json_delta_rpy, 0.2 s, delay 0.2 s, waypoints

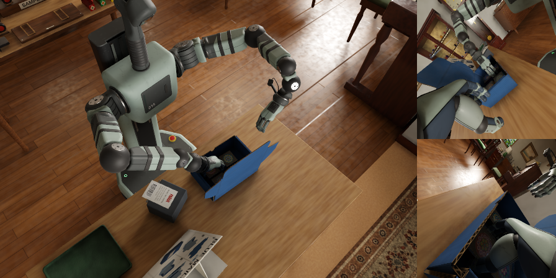R 449 -11 796, 5 -3 -100, 14 99 -2, 53, tips 13 6 105, 18 71 105, 3 71 105, -11 72 102. L 494 247 919, 0 -9 -100, -2 100 -9, 44, tips 13 -10 104, 18 -68 105, 4 -67 105, -11 -68 102. Base. Camera 873 -478 2017, -37 39 -84, 71 70 1

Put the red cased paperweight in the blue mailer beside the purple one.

{"right": {"position": {"x": 0.1, "y": -0.3, "z": -2.4}, "rotation": {"roll": 0.0, "pitch": -0.1, "yaw": -0.9}, "grip": 0.47, "thumb": {"thumb_x": -0.1, "thumb_y": 10.4, "thumb_z": -0.5}, "index": {"index_x": -0.5, "index_y": -6.1, "index_z": 0.0}, "middle": {"middle_x": 0.0, "middle_y": -2.6, "middle_z": 0.0}, "ring": {"ring_x": 0.2, "ring_y": -2.9, "ring_z": -0.1}}, "left": {"position": {"x": 0.0, "y": -0.8, "z": 0.2}, "rotation": {"roll": 0.1, "pitch": 0.0, "yaw": 0.0}, "thumb": {"thumb_x": 0.1, "thumb_y": -0.3, "thumb_z": -0.2}, "index": {"index_x": 0.1, "index_y": 0.2, "index_z": -0.1}, "middle": {"middle_x": 0.0, "middle_y": 0.1, "middle_z": 0.0}, "ring": {"ring_x": 0.1, "ring_y": -0.5, "ring_z": 0.0}}}
